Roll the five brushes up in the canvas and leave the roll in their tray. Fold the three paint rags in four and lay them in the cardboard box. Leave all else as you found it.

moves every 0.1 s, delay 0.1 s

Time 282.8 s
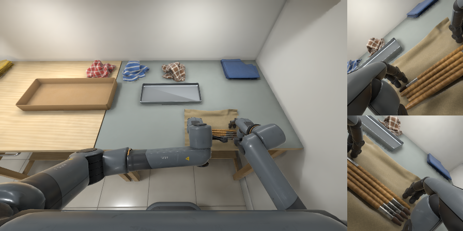C554 R573654332501600503498497600074t516501624i528592625m506592624r487540567e589612219 L525652332501600502499502400076t517499623i528407625m506407625r487459567e438608282 E500554

R500504498 L500503497
R500503497500500500500 L500502496t501500501
R500503496t502500500 L500502496
R500503496t502499500 L500503496
R500503495t502498500 L500503495t501504500
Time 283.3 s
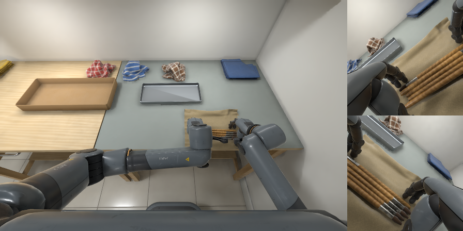C554 R573654331501600503498497600073t516503624i528592625m506592624r487540567e589612218 L525651331501600502499502400073t517497624i528407625m506407625r487459567e438608282 E500554

R500504495t502496500 L500503495t501506499
R499504495 L500503495t501507499
R499504495t502493500 L500503495t501508499
R499504495 L500503495
R500504495t502492499 L500503495t500507499
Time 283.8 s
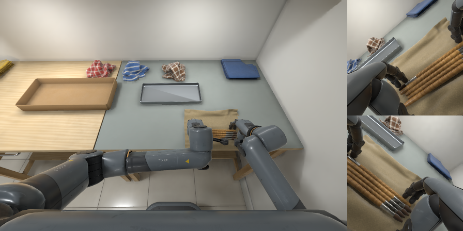C554 R573653330501600503498497600070t517505624i528592625m506592624r487540567e589612216 L525651329501600502499502400073t517497624i528407625m506407625r487459567e437608281 E500554

R500504495t502492499 L500503495t500507499
R500504495t502491499 L499503494t500508499
R500504495t501492499 L499503494
Rt500492499 Lt500507499
hold
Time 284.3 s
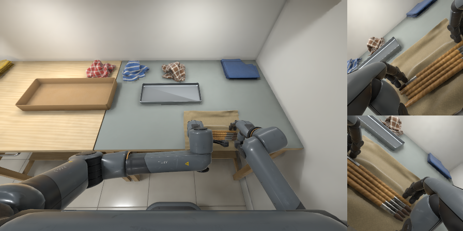C554 R573653328501600503498497600074t518502624i528592625m506592624r487540567e589611215 L524651328501600502499502400076t517499624i528407625m506407625r487459567e437609280 E500554

hold
hold
Lt500505498
Rt499495499
R500502498 L500501498t499504499
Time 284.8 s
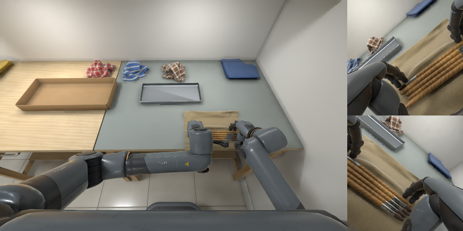C554 R573654328501600503498497600076t518500624i528592625m506592624r487540567e589611215 L524651327501600502499502400078t517501623i528407625m506407625r487459567e437609280 E500554

R500498499t499496499 L500497499
R501493500t499499500 L501492501t500496501
R501489501t500504501m500499500 L501490502t500495501
R500490499502500500500t500513502i500496500m500495500r500500498 L501491499502500500500t500493501i500504500m500504500
R500493492507500500500t500506501i500498500m500497500r500501500 L500493491508500500500t500493501i500505500m500505500e497499500
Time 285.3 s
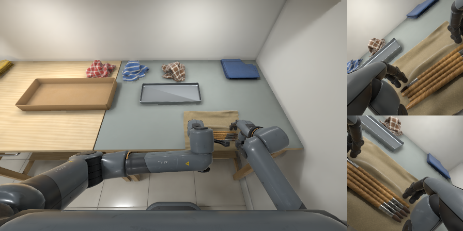C554 R573651328501600503498497600079t517496623i528592625m506592624r487540567e589611215 L525649327500600503499503400079t517502623i528407625m506407625r487459567e437609280 E500554

R500496485512500500500t500507500i500496500m500495500 L500496482512500500500t500494500i500505500m500505500e495501497
R499498480515500500500t500507499i500496500m500495500r500500501 L500498478514500500500t500495500i500505500m500505500
R499498480515500500500t500509499i499492500m500492500 L500499478515500500500t500493500i499508500m500508500
R500499481515500500500t500509500i499490500m500495500 L500499479515500500500t500490500i500505500m500505500
R500501484514500500500t500504500i499490500m500495500 L500500482514500500500t500489500i500505500m500505500
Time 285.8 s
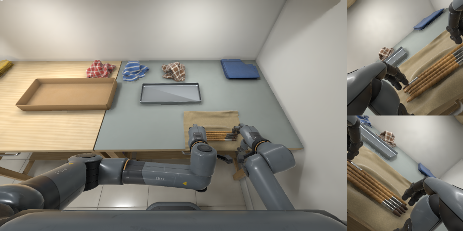C554 R572649322501597523498477597058t517510624i527585625m506584624r487540567e582607199 L525647320501597524499524403061t517493624i527416625m506415625r487459567e435610278 E500554

R501505488513500500500t500503500i500495500m500495500 L500504487513500500500t500497500i500505500m500505500
R501508492513500500500t500503500i500495500m500495500 L500508492512500500500t500497500m500505500
R501510493513500500500t500503500m500495500 L501510494512500500500t500497500i500505500m500505500e504501500
R500510494513500500500t500504500i500495500m500495500 L501510494513500500500i500505500m500505500
R500510494513500500500t500504500m500495500 L500509494513500500500t500496500i500505500m500505500
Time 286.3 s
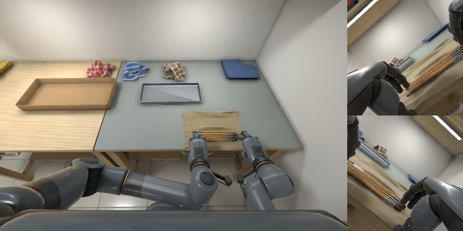C554 R573651316501589546498454589042t517517624i526574625m506576625r487540567e568602186 L525649314501588547499547412044t517483624i526423625m506423625r487459567e436611276 E500554

R500510494513500500500t500504500i500496500m500495500 L499509494513500500500t500496500i500505500m500505500
R500509494513500500500t500504500m500496500 L499510494512500500500t500496500i500504500m500504500
R501508496511500501500t500504500 L500509495511500500500t500496500i500503500m500503500
R501506501507500501500t500507499i500495499m500497499r500500499 L500506500t500494499i500503499m500503499r500500499
R500504505502500500500t499500500i500499500m500499500 L499504505t500499500i500501500m500501500r500501500
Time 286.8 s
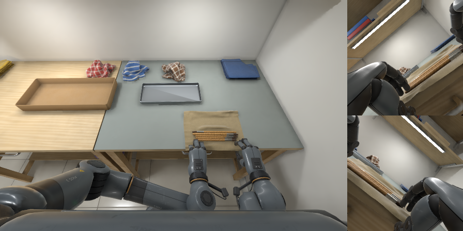C554 R573655314501575566498434575030t517522624i526569625m506569624r487540567e557602184 L525654311500575566500566425031t517478624i526430625m506430625r487459567e440613274 E500554

R499502507t499500500i500501500m500501500r500501500 L499502508t500499500
R499501507t500499500r500500501 L499501507t500501500
Rm500501500 L500501504
Lr500499500
hold
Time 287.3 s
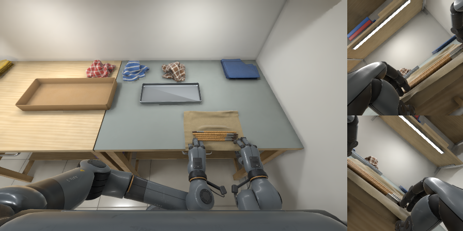C554 R573656317501574567498433574028t517525623i526569625m506569624r487540567e557605186 L525655314500574567500567426028t517476623i526431625m506431625r487460567e440613274 E500554

hold
L500499501
R500499501 L500499502
R500498502 L500499502
L500499502
R500497501 L500498501
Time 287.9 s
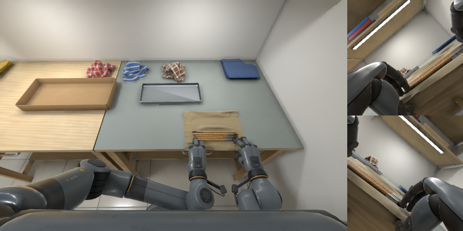C554 R573656317501574567498433574028t517525623i526569625m506569624r487540567e557605186 L525655314500574567500567426028t517476623i526431625m506431625r487459567e439612275 E500554

R500496500 L499497500
R499496500 L499496500
R499496499 L500495501e500497504
R499496500 L500495501e500497505
R500496500 L500495500
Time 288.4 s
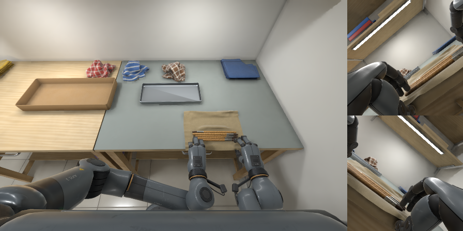C554 R573654317501574567498433574028t517525623i526569625m506569624r487540567e557604186 L524653315500574567499567426028t517476623i526431625m506431625r487459567e439612276 E500554

R500496501 L500496500
R500496501 L500496501
R500497502 L500497501
R500497502 L500497501
R500497502 L500497502
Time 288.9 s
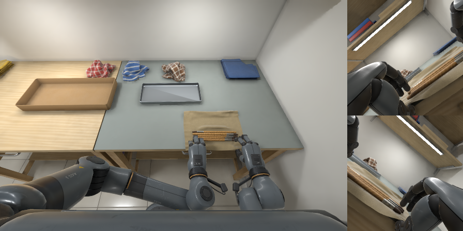C554 R573652318501574567498433574028t517524623i526569625m506569624r487540567e558604186 L525651315500574567499567426028t517476623i526431625m506431625r487459567e439611277 E500554

R499498503 L500498503
R499499504 L500498504
R500499504t500502500 L500499504t500499500
R500499504 L500499504
R500500505 L500500505
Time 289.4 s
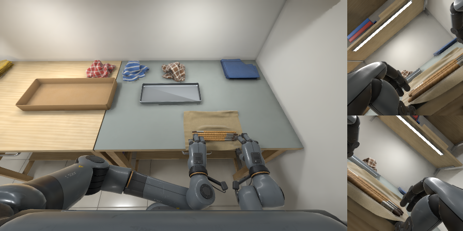C554 R573651319501574567498433574031t516522623i526569625m506569624r487540567e558605187 L525650317501574567499567426030t517477624i526431625m506431625r487459567e439611277 E500554

R500500506t501505500 L500501506t500497500
R500500507t501506500 L500501507
R500501508t501507500 L499502508t501495500
R500502509t501509499 L499502509t501493500
Rt501510499
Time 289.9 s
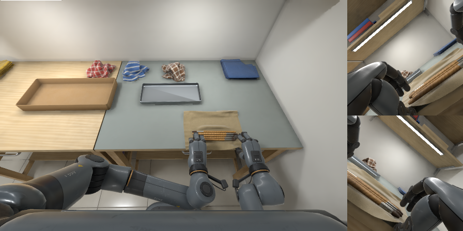C554 R573650321501575566498434575033t516519624i526569625m506569624r487540567e558605188 L525649318501575567499567425033t516480624i526431625m506431625r487459567e438611279 E500554

R500503508t501512499 Lt502490499
Rt501513498 Lt502489498
Rt501514498 Lt502488498
Rt502515498 Lt502487498
R500502505t502515497 L499503505t502487498
R501502502t502516497 L500502502t502486497
R501500500t502516497 L500501500t502486497
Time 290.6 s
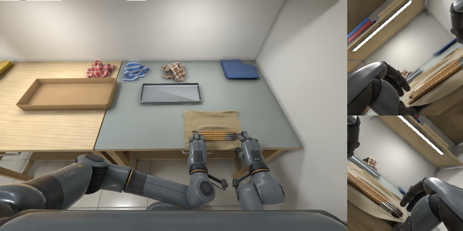C554 R573650321501575566498434575032t516521624i526569625m506569624r487540567e559605188 L525649318501575566499566425032t516480624i526431625m506431625r487459567e438611279 E500554

R500499499 L499500498t502486497
R500498501t502514497 L499499501
R499498505 L500499504
R499498507 L500501505t499504501
R500498508 L501501505t499509502
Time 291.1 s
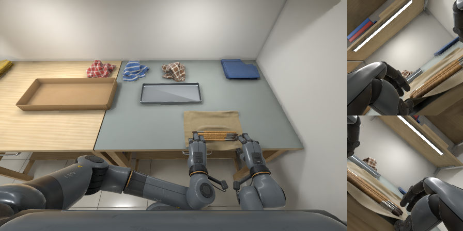C554 R573651319501575566498434575028t517524624i526569625m506569624r487540567e558604186 L524649317500574567500567426018t518466621i526431625m506431625r487459567e438611277 E500554

R500499510 L500501506t499509502
R500499511 L500501505
R500500510 L499501504
Rt501517496 L500501503
Rt501519496
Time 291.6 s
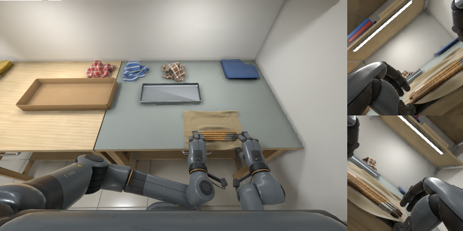C554 R573650321501575566499434575032t517521624i526569625m506569624r487540567e559605188 L525649319500574567500567426027t517475624i526431625m506431625r487459567e438611279 E500554

hold
Rt501521495
hold
Rt501522495 L500502503
Rt502522495 L500502505
Rt502523494 L500502505
Rt502524494
